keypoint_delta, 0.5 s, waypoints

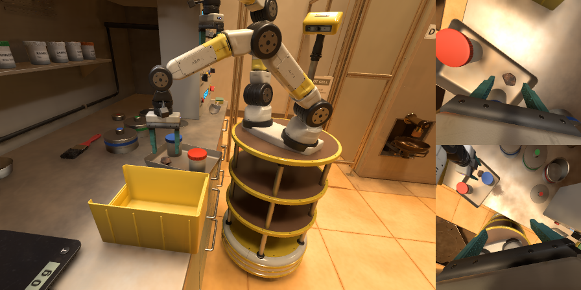R -31 46 920, 0 100 1, -58 0 82, 110. L -176 370 664, 0 100 -1, -100 0 -6, 71. Camera 1332, 2 45 89, 100 -5 0

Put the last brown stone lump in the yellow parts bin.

R500500500 L499543499500500502500499502
